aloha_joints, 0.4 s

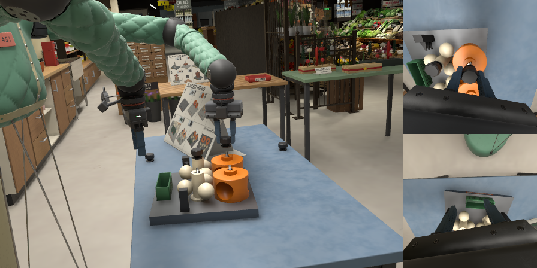R joints 96 36 -121 130 -105 66 70, 530 -77 1015, 0 1 -100, -45 89 0, 62. L joints 80 33 -100 98 79 -77 150, 770 69 988, 0 0 -100, 99 -13 0, 34. Torso joints 859. Base. Camera 870 -1137 1354, -14 95 -27, 99 12 -8
[1.405, 0.568, -1.737, 1.713, 1.381, -1.339, 2.622, 0.31, 1.675, 0.623, -2.105, 2.268, -1.837, 1.151, 1.214, 0.57, 0.859, 0.000, 0.000, 0.000]

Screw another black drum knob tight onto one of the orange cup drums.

[1.397, 0.564, -1.738, 1.707, 1.374, -1.333, 2.621, 0.00, 1.675, 0.623, -2.105, 2.267, -1.837, 1.151, 1.214, 0.57, 0.859, 0.000, 0.000, 0.000]
